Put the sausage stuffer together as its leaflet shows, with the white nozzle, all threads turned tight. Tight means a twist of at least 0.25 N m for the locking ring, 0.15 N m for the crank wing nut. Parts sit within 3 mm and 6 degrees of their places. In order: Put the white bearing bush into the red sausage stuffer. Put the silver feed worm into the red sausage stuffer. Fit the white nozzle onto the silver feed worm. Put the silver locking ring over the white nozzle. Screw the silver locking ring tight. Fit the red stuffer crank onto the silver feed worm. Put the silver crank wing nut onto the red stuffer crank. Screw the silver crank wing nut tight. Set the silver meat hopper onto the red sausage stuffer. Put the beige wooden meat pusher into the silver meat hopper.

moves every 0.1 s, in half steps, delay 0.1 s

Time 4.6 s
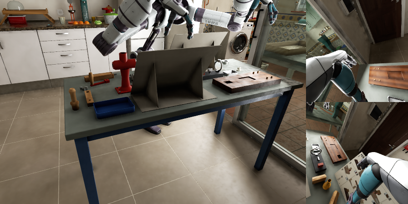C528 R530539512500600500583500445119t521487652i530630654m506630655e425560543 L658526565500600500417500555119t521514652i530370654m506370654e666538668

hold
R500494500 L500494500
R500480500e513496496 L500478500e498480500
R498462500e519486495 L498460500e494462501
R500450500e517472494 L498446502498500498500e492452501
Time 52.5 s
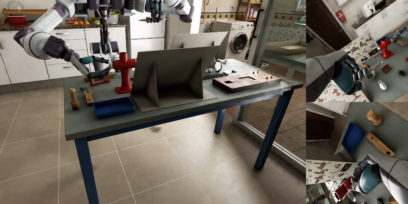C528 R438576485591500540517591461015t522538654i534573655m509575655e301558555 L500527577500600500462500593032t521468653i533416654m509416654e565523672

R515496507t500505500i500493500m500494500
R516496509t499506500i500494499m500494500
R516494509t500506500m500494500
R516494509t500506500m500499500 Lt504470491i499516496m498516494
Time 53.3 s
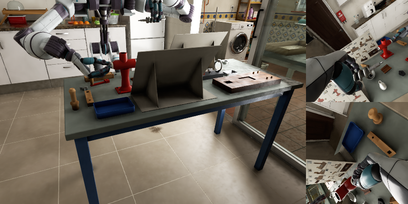C528 R439575485592500540517591461000t521549654i534563654m509564654e302558555 L499526577500600500462500593032t522468653i534416654m508416654e565523672

R504506499t501498498i500509501m500508500
Rt501491500i501513501m501513501
R506506502t501490501i501513502m500513503
Rt500491502i501515502m500508502
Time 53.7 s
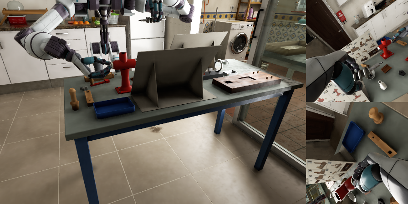C528 R440576485591500541517590461004t522545652i533567653m509571653e302558555 L500526577500600500462500592032t522468653i534416654m508416654e565523672

Rt500496501i501514502
Rt500499500i500512502m500504501
Ri500501500
Ri500496500
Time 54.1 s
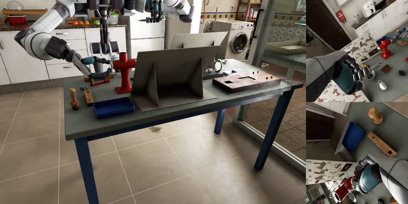C528 R440576485591500541517591461019t522539653i534582655m509575653e303558555 L500526577500600500462500593032t522468653i534416654m508416654e565523672

Rm500505502
Ri500497500
hold
L501500498
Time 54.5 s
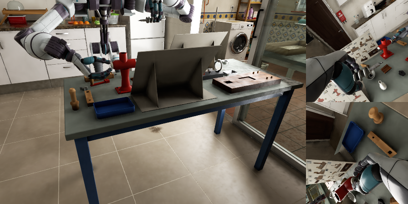C528 R440576485591500541517591461017t522539653i534577655m509576654e303558555 L500526577500600500462500593032t522468653i534416654m508416654e565523672

Rm501504502 L504512466494500498500
Rm501500500 L509528423490498497500
Rm500498499 L508538400489498496500t502469490i498516495m500514494e485532453
L505540395487498496500e483532453
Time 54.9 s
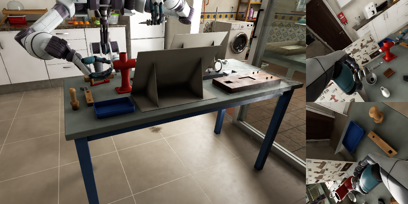C528 R440576485591500541517590461018t522539653i534577655m510579655e303558555 L501530566501600496461504592032t522468653i534416654m508416654e564526668

L507542395485498495500e482536457
Rt500501500m500499500 L510544394484498497500e480540458
L510544394484498497500e476540457
L509546396485498495500e474538456
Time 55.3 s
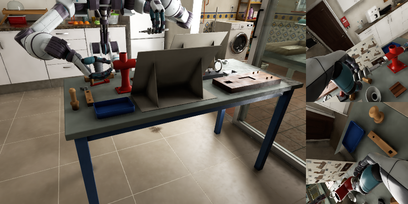C528 R440576485591500541518590461018t522539653i534577655m509577654e303558555 L503540543504599487460513591032t521468653i534416654m509416654e560534657

L506556408485498495500e475540467
L503566421487498496500e477542478
L503576438489500496500e479542487
L502582453e480544496
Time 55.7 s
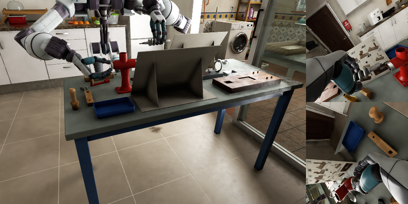C528 R440576485591500541518591461018t521539653i534577655m509577655e303558555 L505553524507598479460522589032t521468653i534416654m509416654e554542649

L501586463494500500500e482544503
Rt499501500 L497586468494498500500e482542503
L487570473492498504500e481538500
L476542476493500510500e482530497
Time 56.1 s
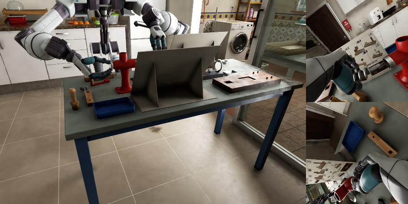C528 R440576485591500541518591461017t521539653i534577655m509577655e303558555 L504572515507597476459525588031t521468653i534416654m509416654e550551648

L469520480491500514500e483524493
Rt500501500 L464508482491500514500
L464504482491500516500
L464500482493500517500
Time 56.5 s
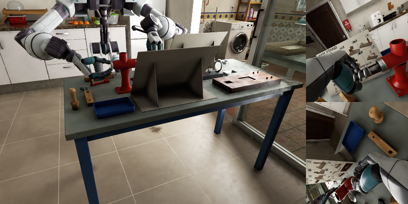C528 R440576485591500541518591461017t521539653i534577655m509577655e303558555 L497576511498596471457525587031t521468653i534416654m509416654e546557647

L474500488495500511500
hold
L500498500499500502500
hold
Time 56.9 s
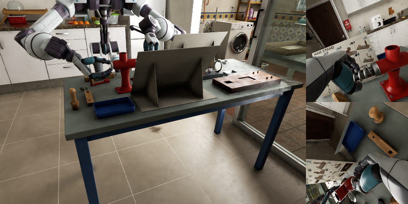C528 R440576485591500541518591461017t521539654i534577655m509577655e303558555 L493576508492594468455525586031t521468653i534416654m509416654e544560645

Lt504469490m499514495
hold
Rt501501499
hold
L500500500
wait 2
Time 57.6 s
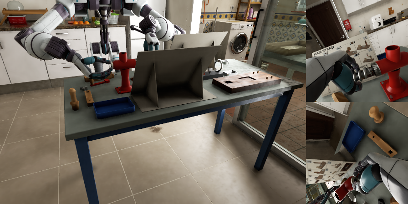C528 R440576485591500541518590461017t522539653i534577655m509577655e303558555 L493577508491594468455525586031t521468653i534416654m509416654e544560646

hold
L492494498497504501500
Rt500500501 L485494495497506501500
L487494496
L490496497
